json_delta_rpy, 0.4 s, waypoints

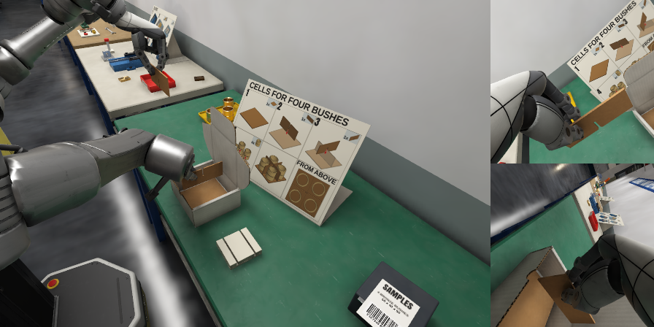R 563 -156 120, 46 19 -87, -21 97 10, 0, tips 17 42 134, 26 56 136, 7 57 135, -11 46 60. L 543 42 348, 0 0 -100, -99 -15 0, 0, tips 17 -41 135, 26 -56 136, 7 -55 135, -11 -46 60. Base. Camera 464 -737 624, 32 71 -63, 91 -41 0

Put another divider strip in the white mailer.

{"right": {"position": {"x": 1.1, "y": 0.3, "z": -51.0}, "rotation": {"roll": 0.4, "pitch": -1.6, "yaw": -0.8}, "thumb": {"thumb_x": -3.0, "thumb_y": 11.0, "thumb_z": -4.0}, "index": {"index_x": -1.9, "index_y": -6.1, "index_z": -2.5}, "middle": {"middle_x": -1.0, "middle_y": -4.0, "middle_z": -2.0}, "ring": {"ring_x": 0.0, "ring_y": -0.8, "ring_z": 0.6}}, "left": {"position": {"x": 0.6, "y": 0.8, "z": -0.3}, "rotation": {"roll": -0.1, "pitch": 0.0, "yaw": 0.0}, "thumb": {"thumb_x": -4.0, "thumb_y": -12.0, "thumb_z": -4.0}, "index": {"index_x": -1.3, "index_y": 5.1, "index_z": -1.9}, "middle": {"middle_x": -0.6, "middle_y": 5.3, "middle_z": -2.5}, "ring": {"ring_x": 0.0, "ring_y": 0.3, "ring_z": -0.2}}, "base": {"forward": 0.0, "left": 0.2, "turn_left": 0.0}}
